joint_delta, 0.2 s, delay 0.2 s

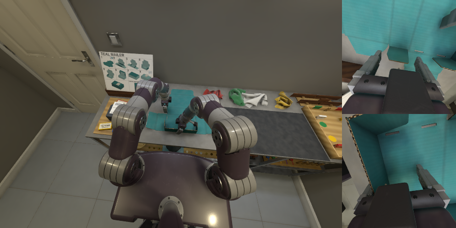R joints -19 41 60 59 47 19 -116, 418 -6 16, 2 26 -97, 100 2 2, 94. L joints -9 58 29 51 4 37 -84, 569 103 73, 7 -5 -100, -100 -1 -7, 94. Torso joints 787. Base. Head 6 58. Camera 6 7 858, 53 5 -85, 10 -99 0

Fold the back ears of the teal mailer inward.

R504533477489485516515501 L499557501473503471498500 T499 B500500500
